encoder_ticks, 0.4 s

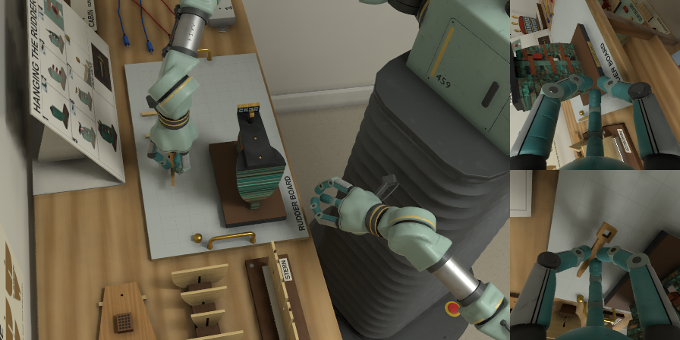R joints 93 46 -116 87 -109 77 51, 533 -318 58, 0 1 -100, -84 54 0, 7, tips 0 -14 147, 9 6 145, -8 6 145. L joints 39 34 -65 128 -136 59 -161, 346 -62 100, 6 -83 -55, -73 34 -60, 9, tips 0 12 146, 11 -6 147, -11 -6 147. Torso joints 365. Base. Camera 975 382 1215, -41 -42 -81, -80 60 9
3104,2570,725,3042,813,2925,2630,7,0,-14,147,9,6,145,-8,6,145,2490,2433,1305,3499,497,2719,221,9,0,12,146,11,-6,147,-11,-6,147,365,0,0,2048

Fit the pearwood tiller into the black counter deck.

3256,2595,730,3164,824,3064,2616,0,0,-7,143,10,1,144,-8,0,143,2489,2433,1305,3499,498,2719,220,9,0,13,146,10,-7,146,-10,-6,146,365,0,0,2048
